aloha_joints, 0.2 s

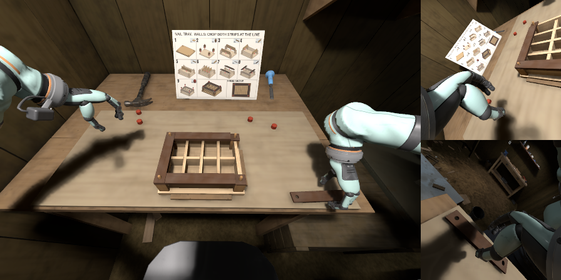R joints 74 89 -74 123 161 -124 -90, 302 -330 50, 0 1 -100, -100 -5 0, 46, tips 13 10 105, 18 68 106, 3 68 105. L joints 40 68 3 124 118 -114 55, 444 279 183, 0 0 -100, -87 50 0, 40, tips 13 -13 105, 18 -66 106, 3 -65 105. Torso joints 222. Base. Head 1 42. Camera 154 1 460, 63 1 -77, 1 -100 0
[0.703, 1.182, 0.055, 2.160, 2.058, -1.982, 0.964, 0.50, 0.013, -0.013, 0.105, 0.018, -0.066, 0.106, 0.003, -0.065, 0.105, 1.287, 1.562, -1.291, 2.151, 2.802, -2.158, -1.577, 0.57, 0.013, 0.010, 0.105, 0.018, 0.068, 0.106, 0.003, 0.068, 0.105, 0.222, 0.000, 0.000, 0.000, 0.009, 0.733]

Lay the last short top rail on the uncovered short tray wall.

[0.703, 1.182, 0.054, 2.159, 2.058, -1.982, 0.964, 0.50, 0.012, -0.013, 0.105, 0.018, -0.066, 0.106, 0.003, -0.065, 0.105, 1.238, 1.544, -1.287, 2.143, 2.740, -2.120, -1.606, 0.57, 0.013, 0.010, 0.105, 0.018, 0.068, 0.106, 0.003, 0.068, 0.105, 0.222, 0.000, 0.000, 0.000, 0.011, 0.733]
